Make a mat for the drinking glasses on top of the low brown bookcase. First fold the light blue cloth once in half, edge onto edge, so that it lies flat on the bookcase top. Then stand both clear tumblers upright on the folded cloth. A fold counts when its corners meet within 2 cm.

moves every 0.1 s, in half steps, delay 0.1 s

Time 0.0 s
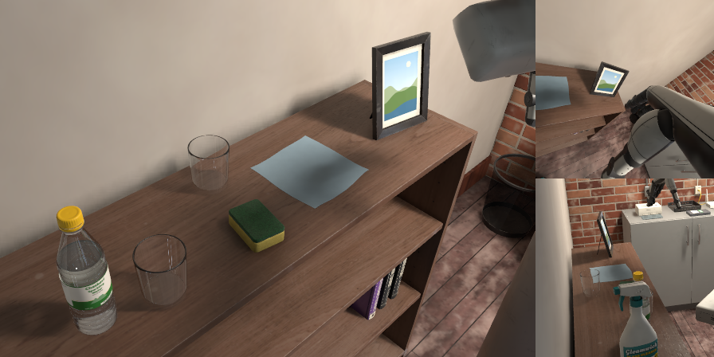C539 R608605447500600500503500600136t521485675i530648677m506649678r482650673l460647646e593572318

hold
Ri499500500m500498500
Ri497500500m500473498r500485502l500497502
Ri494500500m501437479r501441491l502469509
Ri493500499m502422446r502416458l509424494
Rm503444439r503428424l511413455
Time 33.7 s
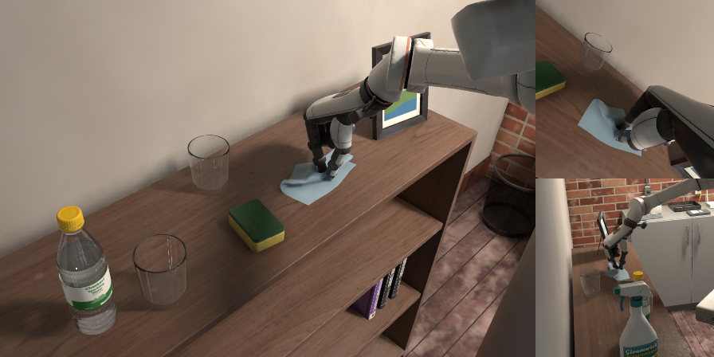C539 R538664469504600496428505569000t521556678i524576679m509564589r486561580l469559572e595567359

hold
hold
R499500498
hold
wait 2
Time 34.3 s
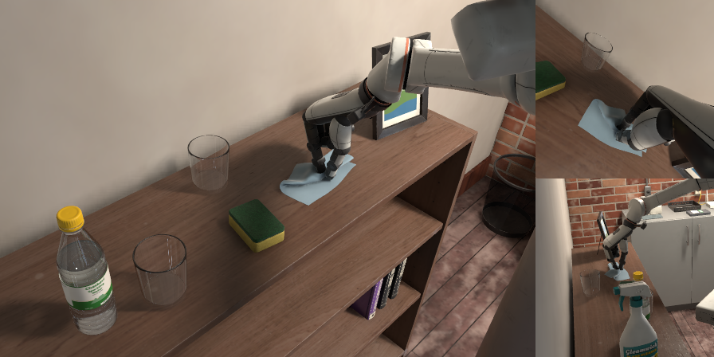C539 R538664469504600496428505569000t521556678i524576679m509564589r486561580l469559572e595567359

Rt501518494i502484494m500500501r500500501l500500501
Rt501507497i500496498m500500503r500498506l501499502
Rt500495498i499506499m500500509r500496512l501498506
Rt500491499i498514501m500498509r500498507l501497506
Rt500489500i498512500m500499507l500498505
Rt500493501i499506500m500500503r500500503
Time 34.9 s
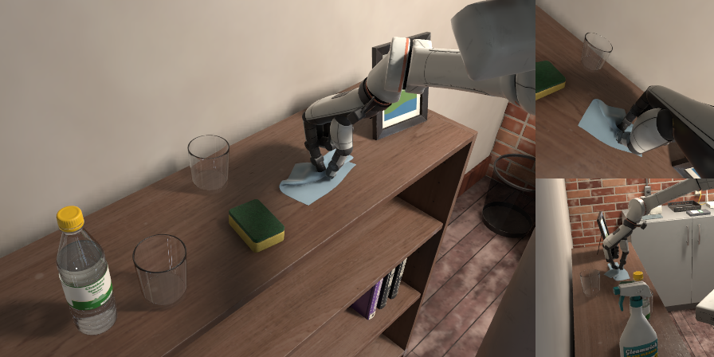C539 R538664469504600496428505569002t521551676i522585679m509563598r486558589l469557578e595567359

Ri500499499m500500503r500498504l500500502
Rm500500503r500499504l501500502
R503490497t500501500m500500503r500500502l501500502
R503476497m500500503l501500502
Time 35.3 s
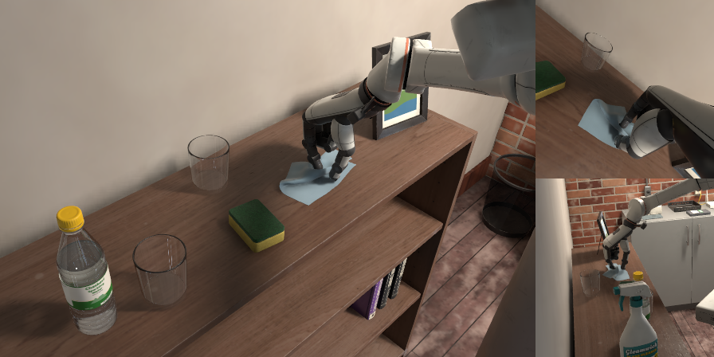C539 R538664469504600496428505569007t521546677i522586678m509562602r486557593l469556581e595567359

R502464499l500500503
R500458503m499499502
R492458509
R480462520503500503500
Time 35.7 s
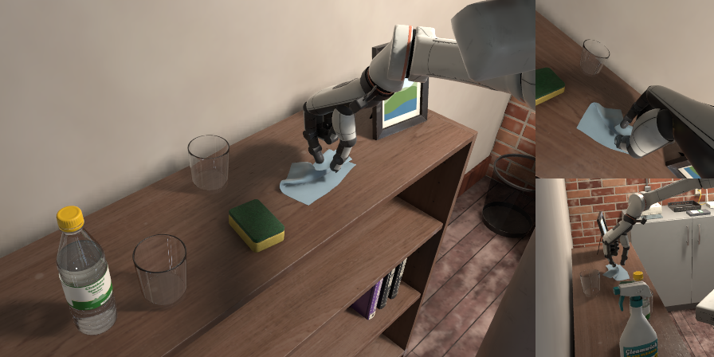C539 R537657469504600496428505569006t521547677i522586678m509562605r486557593l469556584e596567358

R473472527l501499500
R473480527503498503500
R480488517
R494494505
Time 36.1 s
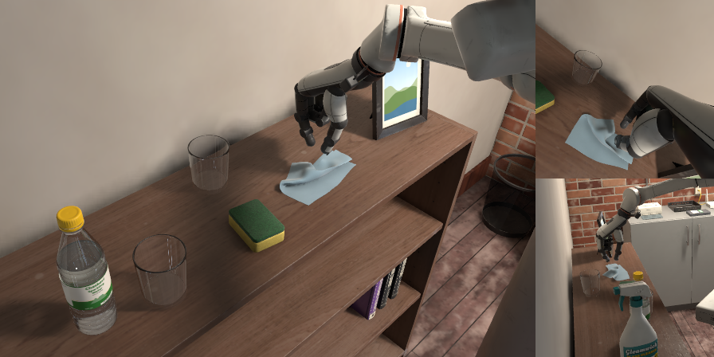C539 R532651475502600498428503569006t521547677i522586678m508562605r486557593l470555584e594567362

hold
hold
R502498499501500502500i501500500
hold
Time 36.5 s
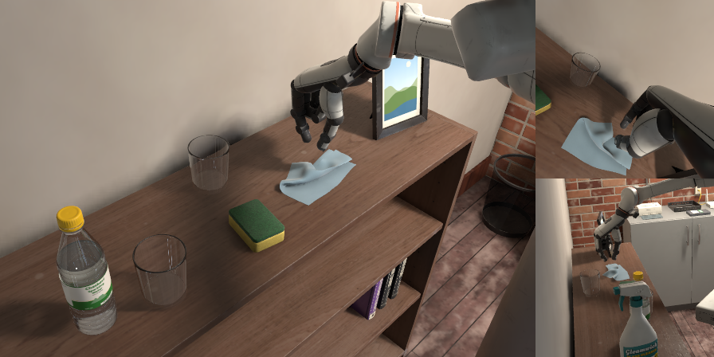C539 R531650476502600498427502569006t521547677i522586678m508562605r486557593l470555584e593567362

hold
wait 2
R504496499i499500500
hold
hold
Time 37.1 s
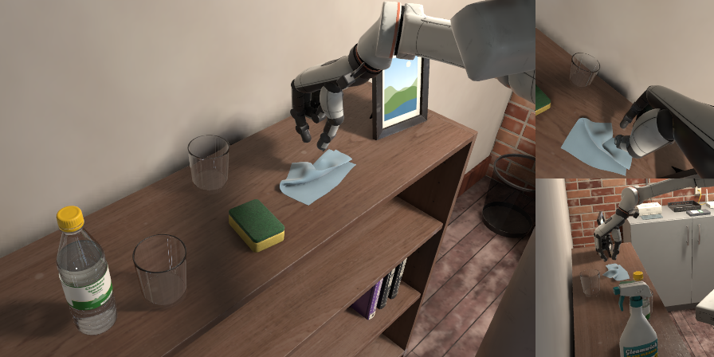C539 R531650476501600499427502569006t521547677i522586678m508562605r486557593l470555584e594567362

hold
R512510505500496500500t500506500i500495500
R525522510499492498500
R532534512497490497500t500506500i500495500
R532536512497490497500t500505500i501495500
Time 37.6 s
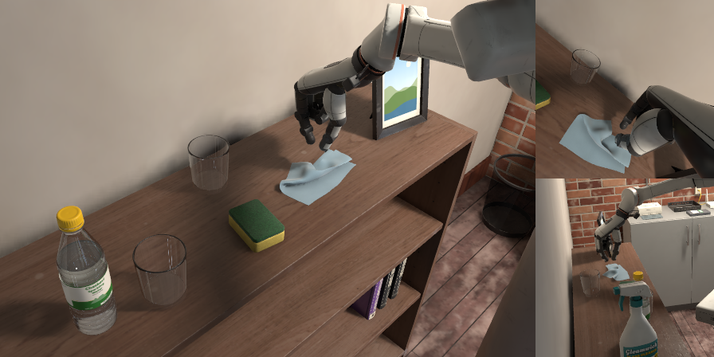C539 R534653477502600498425503566000t521552677i523581678m508562605r486557593l470555584e593568365

R524534509497494497500t500505500i501495500
R511526504499498498500t500505500i501494500
R504514499t500502499i500498499
Rt501507498i501493498m501500498r500500499l500501499
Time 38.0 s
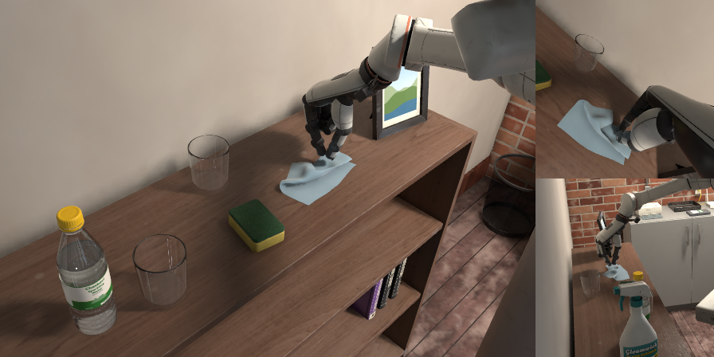C539 R538661479504600497422505563000t521557677i523576679m508562605r486557593l470555584e593569369

R502498499t501513495i502487495m501500495r500500496l501501496
Rt501513496i502487496
Rt500505499i500495499m500500495r500500496l501501496
R500502497501500502500t500503499i500497499m500500495r500500496l500501497
